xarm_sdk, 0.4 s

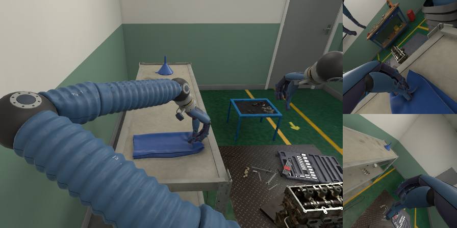R 599 -40 1221, 19 2 -98, 98 10 20, 48, tips 15 10 144, 23 73 142, 6 73 142, -10 73 137. L 566 301 1067, -1 11 -99, -5 99 11, 7, tips 14 -20 144, 22 -42 141, 5 -41 142, -10 -42 138. Camera -133 423 1616, 86 -3 -52, -3 -100 0
right.set_servo_cartesian([598.8, -39.9, 1221.0, 168.7, 0.2, 95.8])
right.set_gripper_position(349)
right.move_thumb(14.8, 10.1, 144.0)
right.move_index(23.3, 73.0, 142.3)
right.move_middle(6.2, 72.6, 141.7)
right.move_ring(-10.5, 73.1, 137.4)
left.set_servo_cartesian([566.0, 300.9, 1066.7, 173.7, -0.1, -177.1])
left.set_gripper_position(49)
left.move_thumb(14.4, -19.6, 144.5)
left.move_index(22.5, -41.6, 140.6)
left.move_middle(5.5, -41.0, 141.8)
left.move_ring(-10.4, -42.1, 137.7)

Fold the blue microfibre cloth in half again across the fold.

right.set_servo_cartesian([599.1, -40.3, 1220.9, 168.7, 0.2, 95.8])
right.set_gripper_position(347)
right.move_thumb(14.9, 9.6, 144.0)
right.move_index(23.6, 72.7, 142.6)
right.move_ring(-10.4, 73.2, 137.5)
left.set_servo_cartesian([564.3, 323.3, 1107.7, 179.5, -0.1, -178.0])
left.set_gripper_position(0)
left.move_thumb(15.4, -32.6, 144.5)
left.move_index(21.2, -37.5, 138.7)
left.move_middle(5.3, -37.7, 139.9)
left.move_ring(-10.4, -42.0, 137.7)
